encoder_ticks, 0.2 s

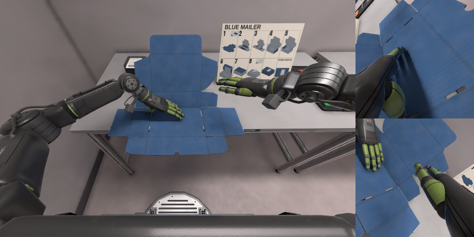R joints 126 73 -123 130 -105 43 -147, 431 -212 963, 15 9 -98, 84 51 17, 29, tips 55 104 74, 27 144 97, 4 153 102, -18 145 97, -40 121 88. L joints 68 36 -75 90 95 -66 -45, 477 82 814, 1 5 -100, 1 100 5, 96, tips -18 25 108, 27 -143 96, 5 -155 100, -18 -145 98, -39 -125 84. Torso joints 345. Base. Head 0 52. Camera 95 -1 1307, 62 0 -79, 0 -100 0
3486,2883,649,3529,856,2538,378,29,55,104,74,27,144,97,4,153,102,-18,145,97,-40,121,88,2825,2463,1199,3069,3135,1301,1541,96,-18,25,108,27,-143,96,5,-155,100,-18,-145,98,-39,-125,84,345,0,0,2048,2047,2640

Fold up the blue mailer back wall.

3486,2882,649,3527,858,2538,376,30,55,104,74,27,144,97,4,153,102,-18,145,97,-40,123,85,2822,2455,1192,3057,3131,1296,1533,96,-32,19,103,27,-144,96,-2,-154,100,-18,-145,98,-39,-125,83,345,0,0,2048,2048,2640
